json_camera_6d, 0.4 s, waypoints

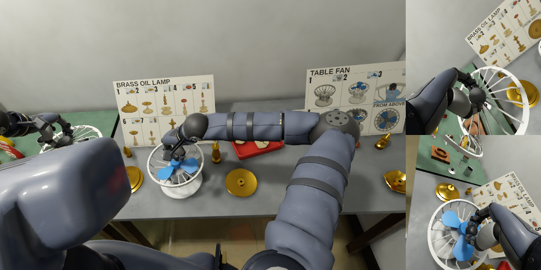R -89 72 782, 9 65 76, -79 -42 45, 19, tips 15 28 124, 24 61 125, 6 64 126, -10 43 56, -22 42 51. L -447 16 737, 9 65 76, -8 76 -64, 32, tips 15 -21 124, 25 -68 125, 7 -68 125, -10 -43 56, -22 -42 51. Camera 820, -8 -64 -76
{"right": {"position": [-0.089, 0.072, 0.782], "rotation": [-0.606, 0.636, -0.477, -0.790, -0.417, 0.449], "gripper": 0.019, "thumb": [0.015, 0.028, 0.124], "index": [0.024, 0.061, 0.125], "middle": [0.006, 0.064, 0.126], "ring": [-0.010, 0.043, 0.056], "little": [-0.022, 0.042, 0.051]}, "left": {"position": [-0.447, 0.016, 0.737], "rotation": [0.993, 0.004, -0.119, -0.080, 0.764, -0.640], "gripper": 0.032, "thumb": [0.015, -0.021, 0.124], "index": [0.025, -0.068, 0.125], "middle": [0.007, -0.068, 0.125], "ring": [-0.010, -0.043, 0.056], "little": [-0.022, -0.042, 0.051]}}

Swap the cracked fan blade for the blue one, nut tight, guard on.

{"right": {"position": [-0.103, 0.066, 0.789], "rotation": [-0.593, 0.645, -0.481, -0.800, -0.410, 0.437], "gripper": 0.004, "thumb": [0.015, 0.038, 0.121], "index": [0.023, 0.058, 0.124], "middle": [0.006, 0.057, 0.123], "ring": [-0.011, 0.043, 0.056], "little": [-0.021, 0.041, 0.051]}, "left": {"position": [-0.446, 0.016, 0.736], "rotation": [0.993, 0.004, -0.119, -0.080, 0.764, -0.640], "gripper": 0.017, "thumb": [0.019, -0.057, 0.111], "index": [0.021, -0.048, 0.119], "middle": [0.006, -0.052, 0.119], "ring": [-0.010, -0.042, 0.056], "little": [-0.022, -0.042, 0.051]}}
